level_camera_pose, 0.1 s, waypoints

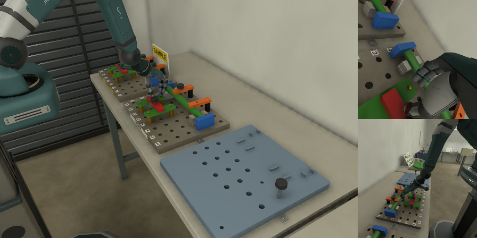R -131 575 1109, 3 100 -3, 65 0 76, 42, tips 13 22 124, 24 79 125, 6 79 125. Base. Camera 1529, -3 54 84, 100 6 0
R467644527503600497565500576042t500500500i500500500m500500500 B500500500

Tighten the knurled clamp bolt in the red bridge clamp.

R464644525508600495558500582049t502492500i501500500m500501500
